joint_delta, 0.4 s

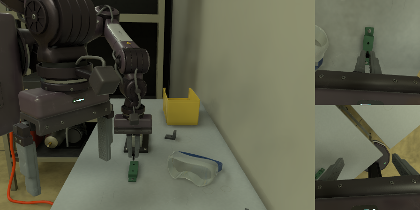R joints 142 -1 -123 94 -51 50 -172, 441 48 254, 0 0 -100, 0 -100 0, 110. L joints 50 115 -67 141 -69 -1 -111, 235 395 70, 0 0 -100, -77 -64 0, 9. Torso joints 703. Base. Camera 751 -150 460, -59 75 -30, 78 62 2

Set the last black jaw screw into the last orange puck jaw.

R500499500499500501499500 L535620509510494586418492 B500500500
